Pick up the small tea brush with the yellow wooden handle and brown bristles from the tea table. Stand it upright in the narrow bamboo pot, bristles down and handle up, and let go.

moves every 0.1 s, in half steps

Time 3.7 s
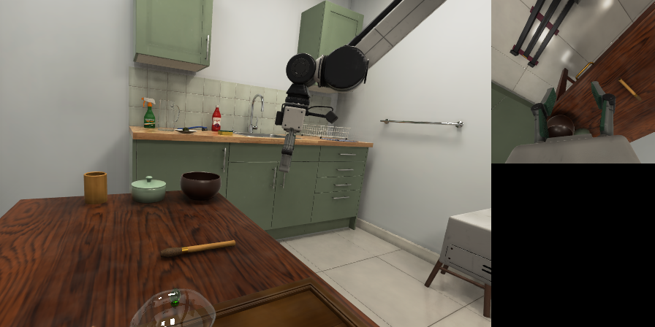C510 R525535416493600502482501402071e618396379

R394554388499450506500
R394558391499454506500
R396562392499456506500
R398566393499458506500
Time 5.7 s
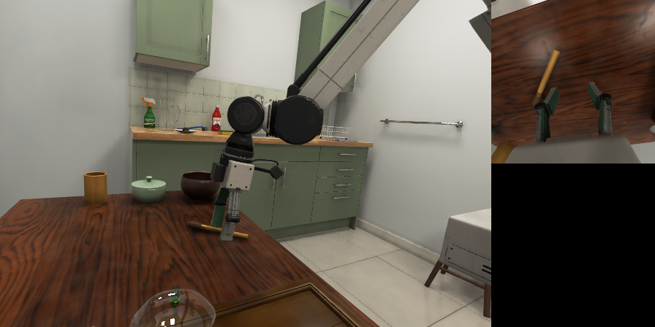C510 R489565378484599494536500407053e581419372

R530506516495544521484
R533508516494548523500
R529512514496544522495
R521520510496530522500
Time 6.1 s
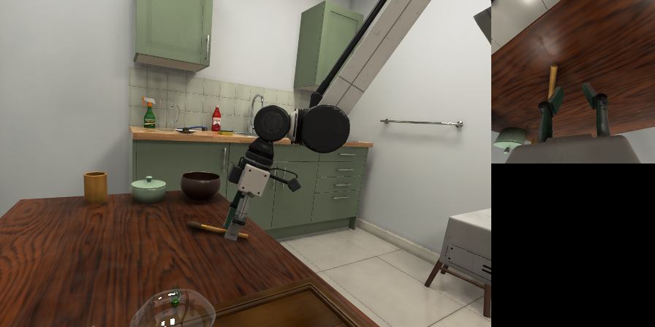C510 R494566380472596496514500401040e584416373

R512526506496518519500
R504528502
R500524500500504507500
R500516500
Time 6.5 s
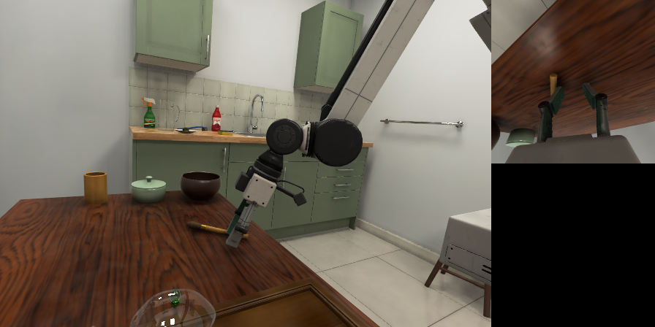C510 R495571381463593498505500400040e582417373

hold
hold
hold
R499480506500504500503
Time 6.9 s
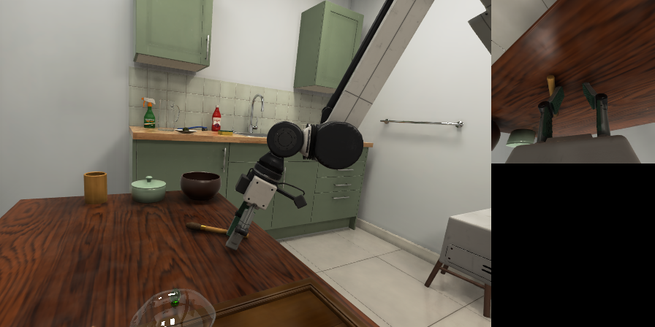C510 R495571381462593498505500400040e582418373

R500464514499510498503
R501464533499524498500
R501482550500536500497
R500506553500538500500
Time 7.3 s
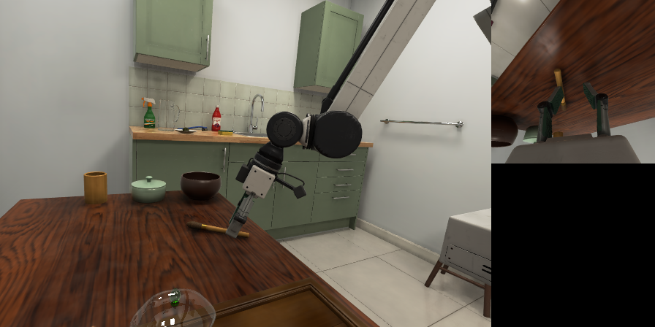C510 R495567387463593503491500400040e585415374

R502522545500532500500
R502530528500520500500
R501530512
R501522504
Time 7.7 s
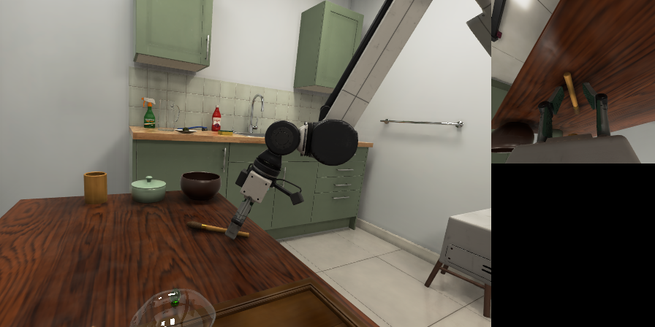C510 R495571392463593507479499402040e582418376

R500514500
hold
hold
R500504500500500500460
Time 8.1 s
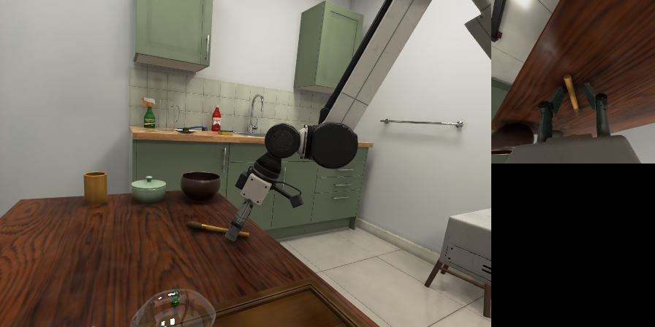C510 R496572392463593508479500402040e581419376

hold
hold
hold
hold
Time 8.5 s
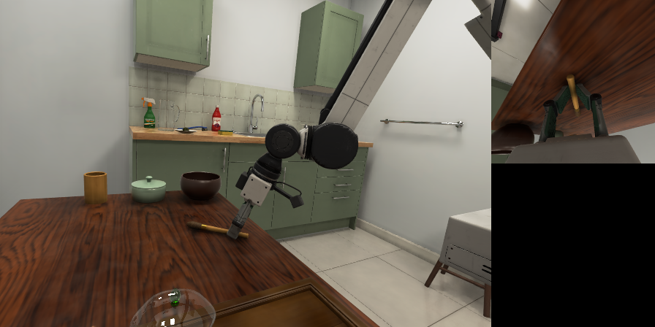C510 R496572392463593508479500402013e581419376

hold
hold
hold
R499476498
R497448499502498499500
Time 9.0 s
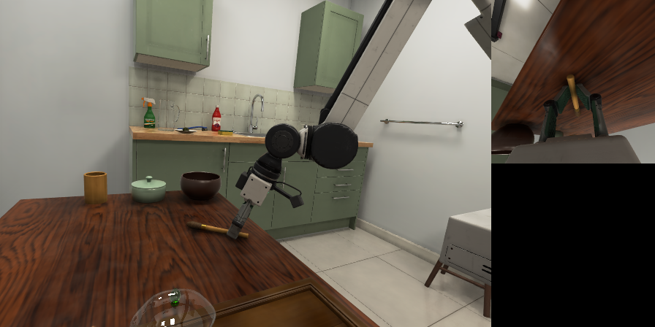C510 R496572392463593508479500402013e581419376

R488406503507492495500
R474378508517484493500
R450370512528472488500
R432372518539460483500
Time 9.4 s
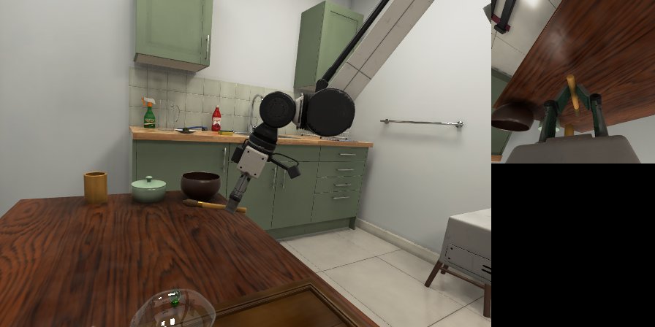C510 R493557393466594510485505401013e592409373

R418382522545452481500
R409388526549450479500
R403396528549450479500
R395404531550450478500
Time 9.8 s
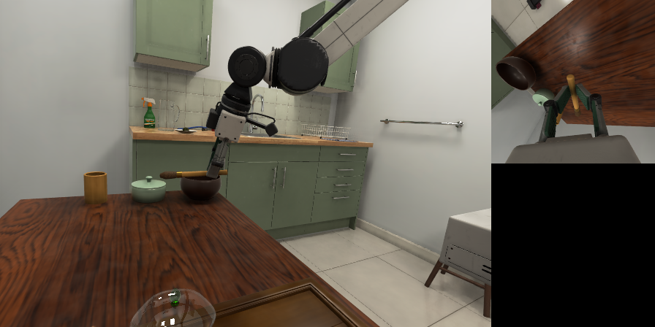C510 R478535397473592527517533407013e594407369

R390414534550448478500
R387422536551448479500
R385432538550448480500
R383442539550448480500
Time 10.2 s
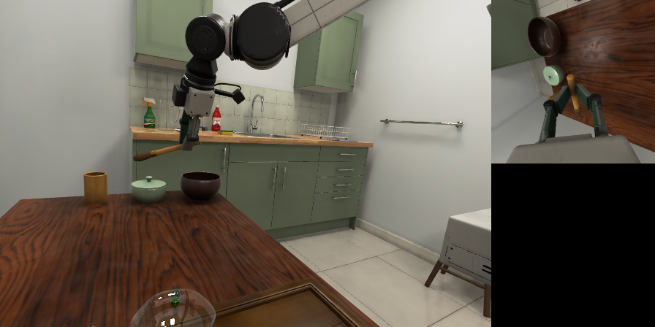C510 R459521403475586545548551429013e587413367

R382452540549448479500
R380462541550448478500
R380472544550448478500
R381482543551448479500
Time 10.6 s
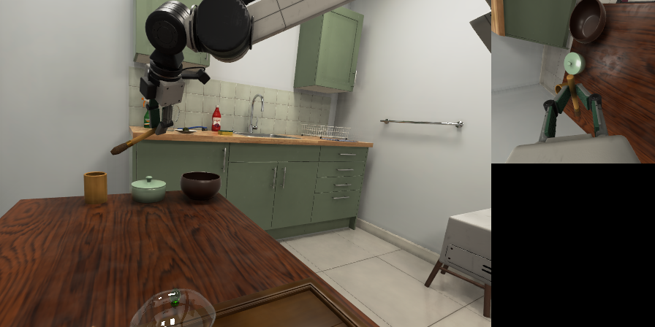C510 R440514410470575559572558462013e576423367

R382492544550448480500
R384502543550448480500
R388510545550448478500
R392516545550448478500
